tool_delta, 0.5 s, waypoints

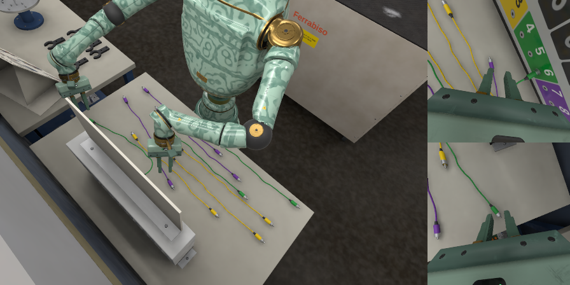R -455 905 641, 14 90 -41, -78 -15 -61, 25. L -96 875 375, -1 91 -42, -99 -7 -13, 25. Base. Camera 982, 8 87 49, 100 -9 0

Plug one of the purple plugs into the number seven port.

R500500500 L485482551511504470500 B500500500
